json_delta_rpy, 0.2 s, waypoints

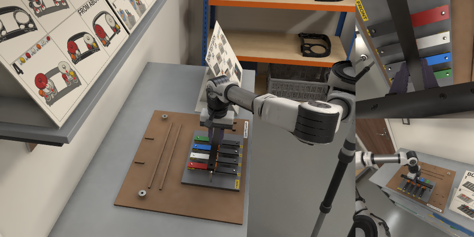R 642 57 103, 0 0 -100, 100 0 0, 25. Base. Camera 573 1006 915, 17 -78 -60, -98 -20 -2

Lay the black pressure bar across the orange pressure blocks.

{"arm": {"position": {"x": 0.0, "y": 0.5, "z": -1.0}, "rotation": {"roll": 0.0, "pitch": 0.0, "yaw": 0.3}, "grip": 0.14}, "base": {"forward": 0.0, "left": -0.1, "turn_left": 0.0}}
